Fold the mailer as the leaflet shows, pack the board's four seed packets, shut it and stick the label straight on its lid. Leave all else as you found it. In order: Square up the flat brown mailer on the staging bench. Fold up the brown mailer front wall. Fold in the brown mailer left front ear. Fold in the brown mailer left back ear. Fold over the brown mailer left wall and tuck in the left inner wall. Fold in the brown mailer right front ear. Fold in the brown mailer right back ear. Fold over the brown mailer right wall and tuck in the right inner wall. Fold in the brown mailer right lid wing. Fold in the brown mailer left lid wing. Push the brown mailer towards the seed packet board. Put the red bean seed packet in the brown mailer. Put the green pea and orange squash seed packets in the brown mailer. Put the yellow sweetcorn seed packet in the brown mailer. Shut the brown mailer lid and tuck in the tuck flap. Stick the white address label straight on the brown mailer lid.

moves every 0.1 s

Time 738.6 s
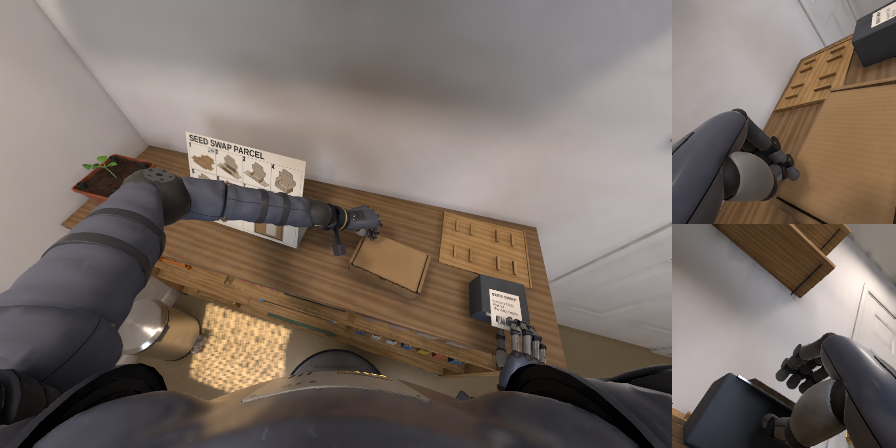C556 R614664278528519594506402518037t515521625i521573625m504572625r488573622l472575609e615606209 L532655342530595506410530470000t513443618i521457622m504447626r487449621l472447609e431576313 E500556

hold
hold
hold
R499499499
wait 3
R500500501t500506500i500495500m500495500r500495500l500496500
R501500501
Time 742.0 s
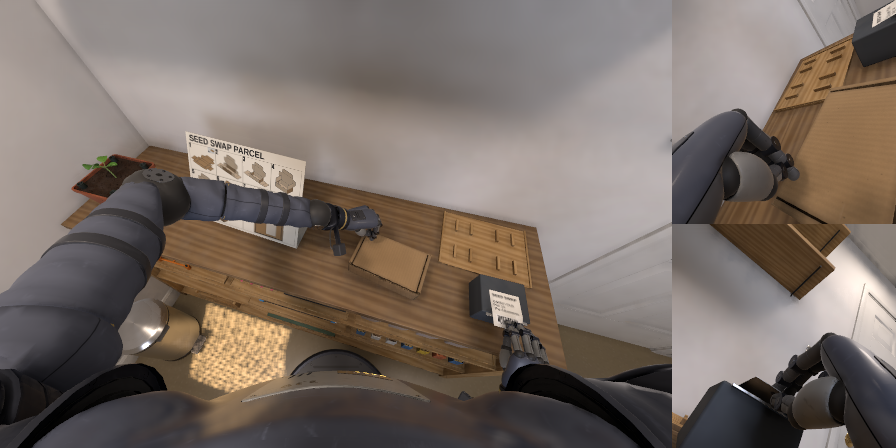C556 R614661278528519594506402518000t515544624i521553625m506553625r488549620l472551610e617604208 L532655342530595506409530470000t513443618i521457622m504447626r487449621l472447609e431576313 E500556

R500494499m499489494r500497499
R500494499
R499494499
R499494499
R500495499
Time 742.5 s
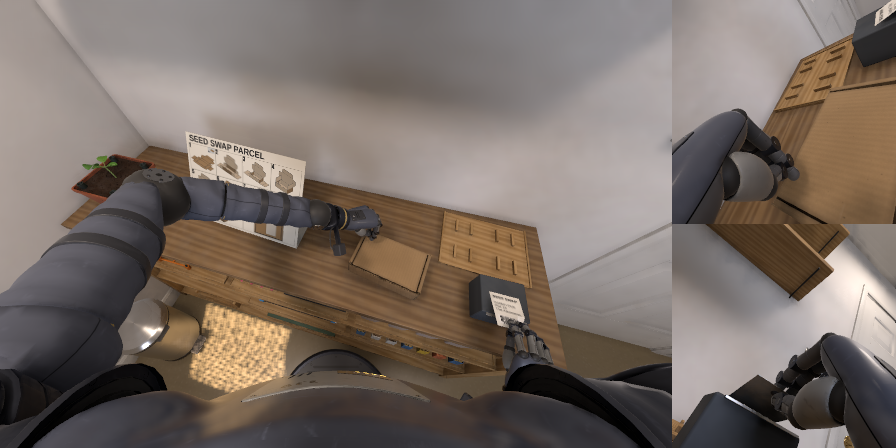C556 R614658277528519594506402518000t515544623i521553625m503553625r488547620l472551610e619601207 L532655342530595506409530470000t513443618i521457622m504447626r487449621l472447609e431576313 E500556

R500497499
Rt506535479m502490494r500499500
hold
hold
R499493499m500488494r501498500
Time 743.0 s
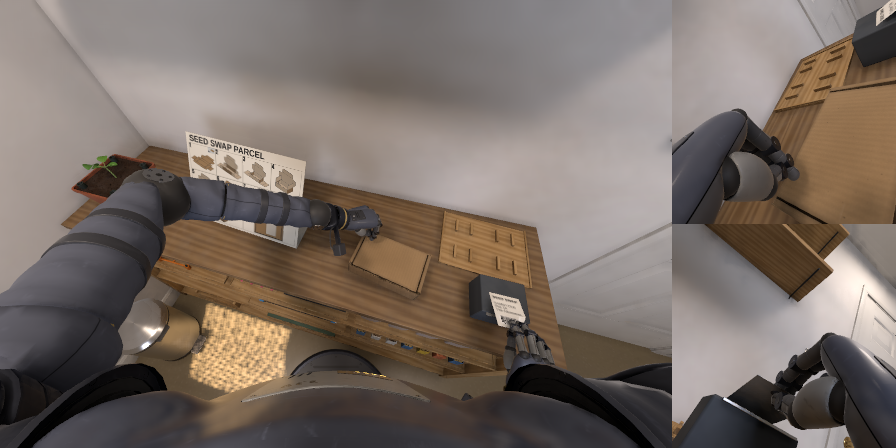C556 R614657277528519594506402518000t515545623i521553625m506554625r488546620l472551610e620600207 L532655342530595506409530470000t513443618i521457622m504447626r487449621l472447609e431576313 E500556

R498486498
R498484498
R497485499r499501500
R494486501
R491488502500500500500
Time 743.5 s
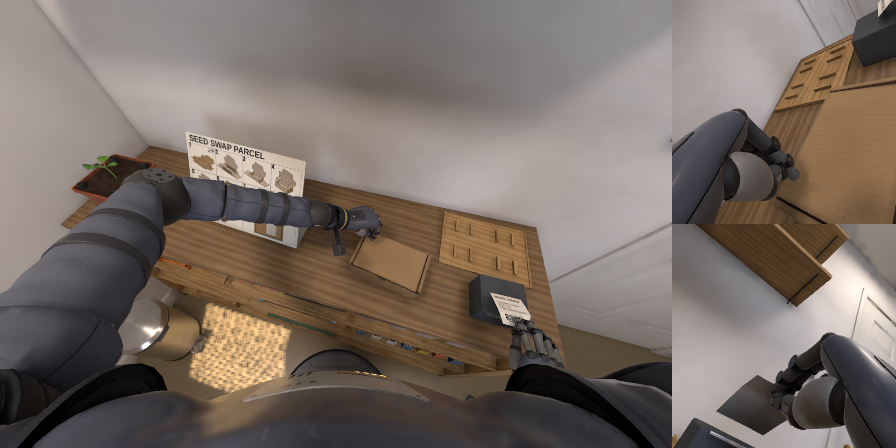C556 R611649276529519594506402518000t515545623i521553625m506554625r488545620l472551610e624594206 L532655342530595506409530470000t513443618i521457622m504447626r487449621l472447609e431576313 E500556

R489488503499501500500
R489489503
R493494502
hold
hold
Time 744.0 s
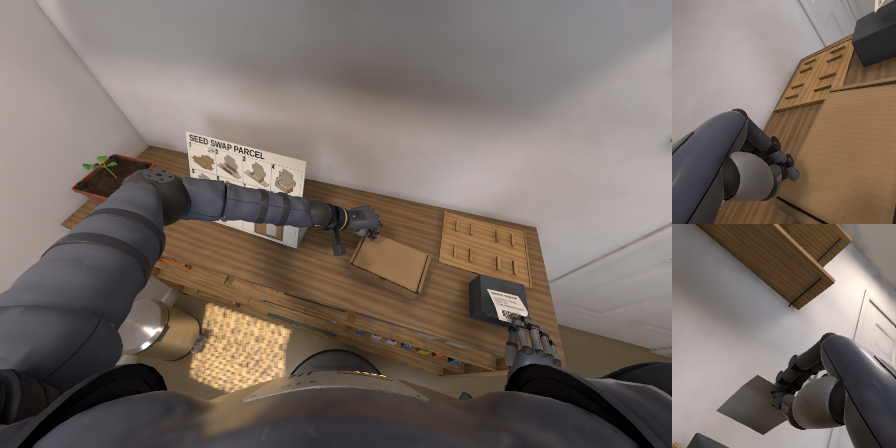C556 R608645278529520593506402519000t515545623i521553625m506554625r488546620l472551610e625592206 L532655342530595506409530470000t513443618i521457622m504447626r487449621l472447609e431576313 E500556

Rt506534480m499487493
R498500500
R489500505500501500500
R480500511499502500500
R475499513499503500500m502489494
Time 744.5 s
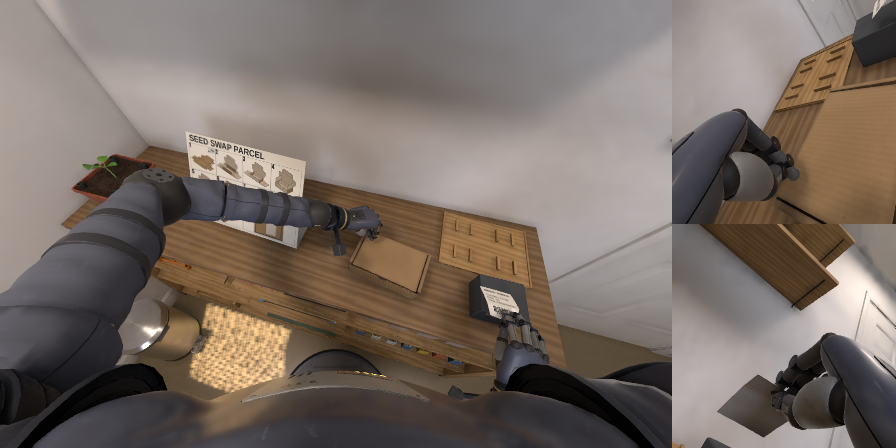C556 R602646281531521593507402520000t515545623i521554625m503554625r488546620l472551610e624595206 L532655342530595506409530470000t513443618i521457622m504447626r487449621l472447609e431576313 E500556

R475499514499502500500
R475500514499502501500
R475501514499502501500m500487493
R475502514499502500500
R476502514499502500500
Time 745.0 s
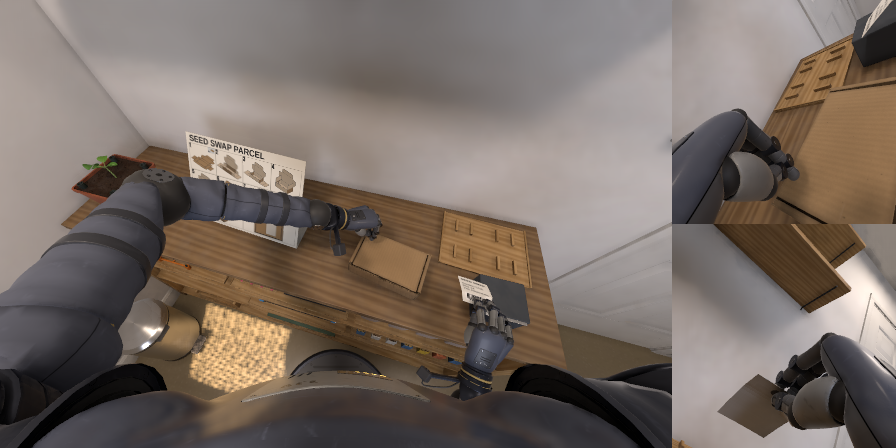C556 R589646289536522591508403521000t515545623i521554625m502554625r488546620l472551610e617603206 L532655342530595506409530470000t513443618i521457622m504447626r487449621l472447609e431576313 E500556

R476502514499502500500m502489494
R476501515499502500500
R475502515499502501500
R476502514499502501500
R476502514499502500500
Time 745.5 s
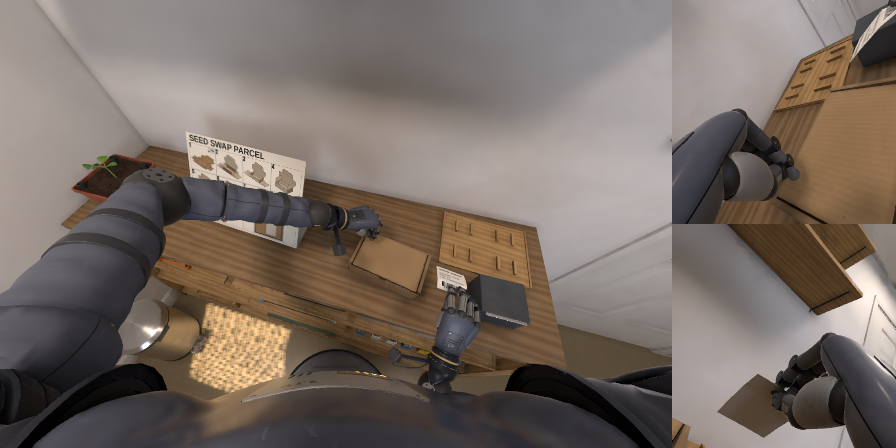C556 R576647297540524589510403522000t515545623i521554625m503554625r488546620l472551610e607613208 L532655342530595506409530470000t513443618i521457622m504447626r487449621l472447609e431576313 E500556

R476502515499502500500
R477503516499502501500
R478503516499502501500
R478503517
R477503518500501500500
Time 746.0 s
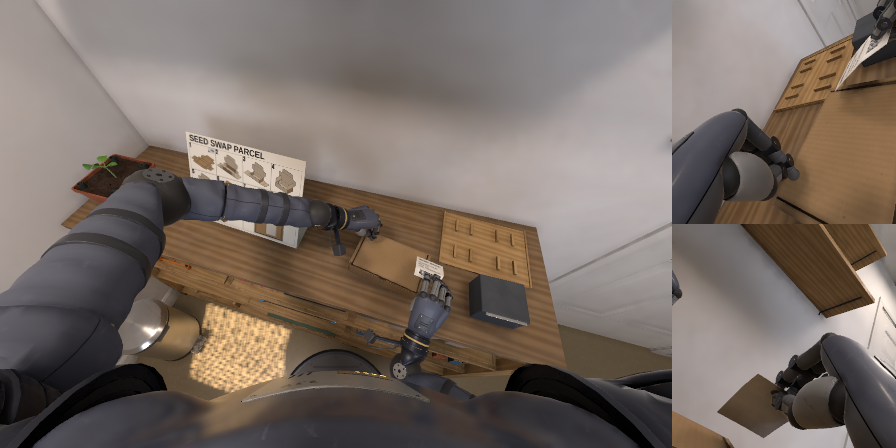C556 R564649306543526587512403523000t515545623i521554625m503554625r488546620l472551610e596621213 L532655342530595506409530470000t513443618i521457622m504447626r487449621l472447609e431576313 E500556

R478503518500502500500
R478503517
R478503517499501500500
R478503517499501501500t506533480m502488493
R478505516499501501500
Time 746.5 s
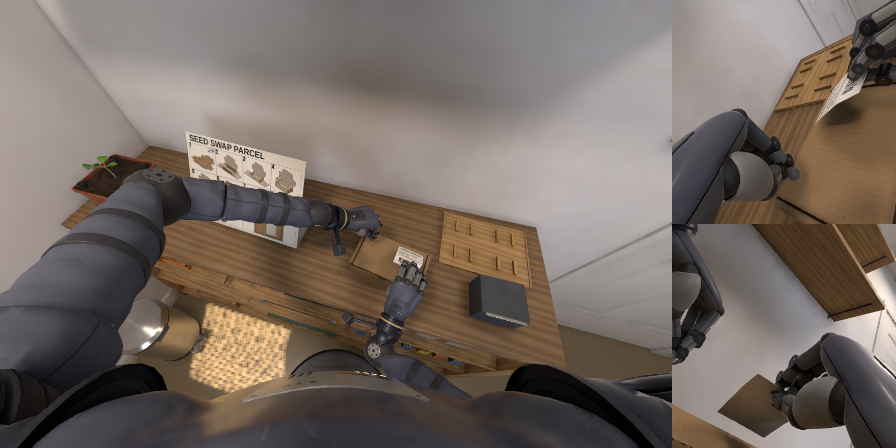C556 R551651315545527585513404523000t515545623i521554625m503554625r488546620l472551610e583628220 L532655342530595506409530470000t513443618i521457622m504447626r487449621l472447609e431576313 E500556

R480507514
R488505508
R496502502
hold
hold
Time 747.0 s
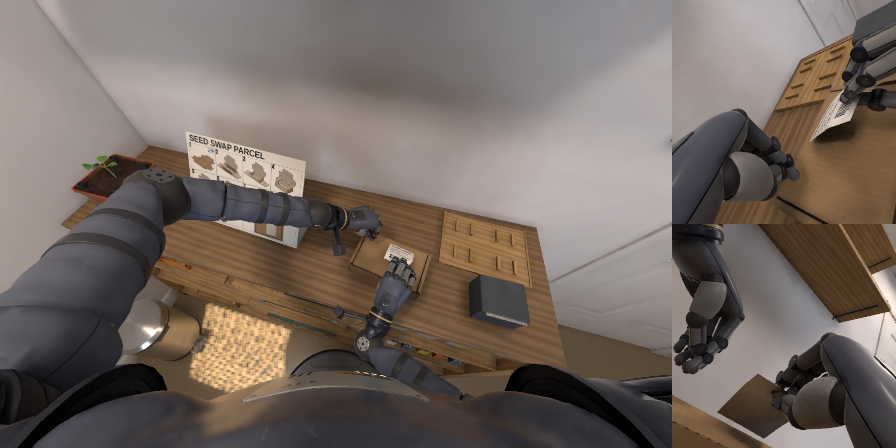C556 R547653318545527585513404524000t515545623i521554625m503554625r488546620l472551610e578630224 L532655342530595506409530470000t513443618i521457622m504447626r487449621l472447609e431576313 E500556

hold
R501502501500499500500
R501505502500498500500t505532481
R501506501
R501506500
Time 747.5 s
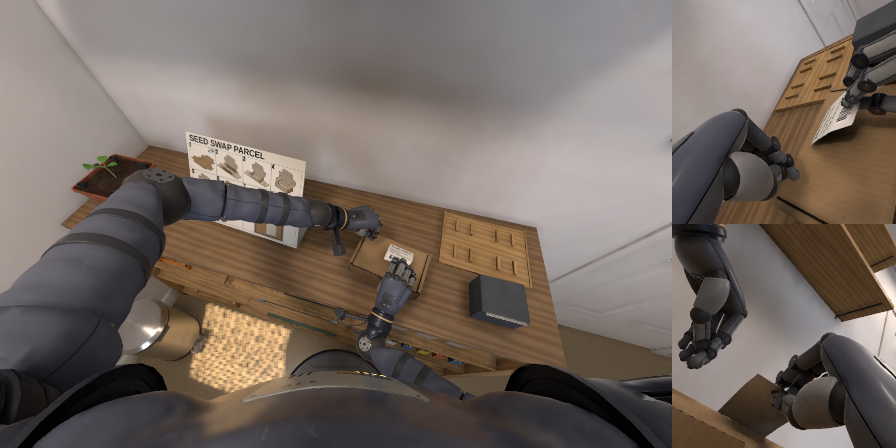C556 R548655319544527586513404524000t515545623i521554625m503554625r488546620l472551610e578630224 L532655342530595506409530470000t513443618i521457622m504447626r487449621l472447609e431576313 E500556

R500505500499500500500
R499504499497500501500
R499505498496500502500
R499505498494500503500
R499504498493500504500
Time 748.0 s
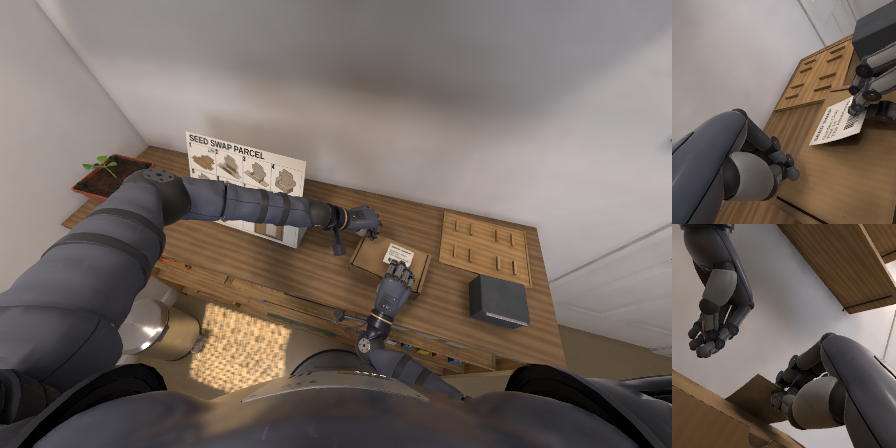C556 R547658318543535583516406531000t515545623i521554625m503554625r488546620l472551610e578630223 L532655342530595506410530470000t513443618i521457622m504447626r487449621l472447609e431576313 E500556

R500503498493500504500
R500503499493500503500
R500503500493500503500
R500503499493500504500
R499503499493500504500
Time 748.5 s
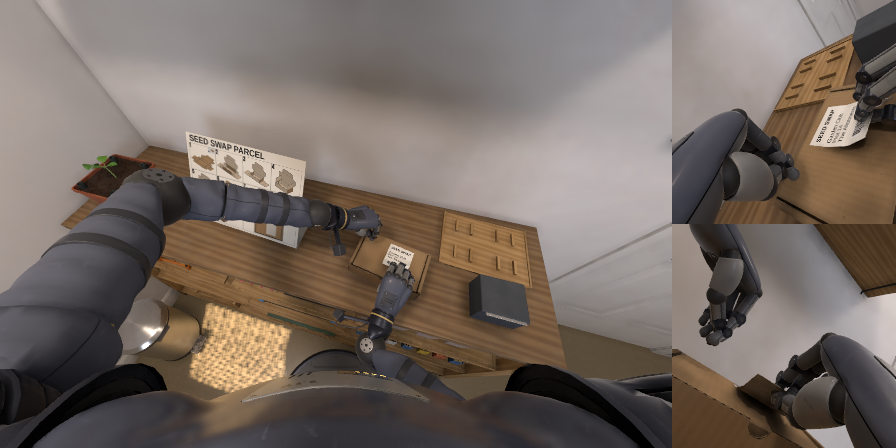C556 R547660317540549578523413543000t515545623i521554625m503554625r488546620l472551610e579629219 L532655342530595506410530470000t513443618i521457622m504447626r487449621l472447609e431576313 E500556

R499503500494500503500
hold
hold
Rt504532482i498478489m502487493r501498499 L510501497500501502500
L520501494501501504500
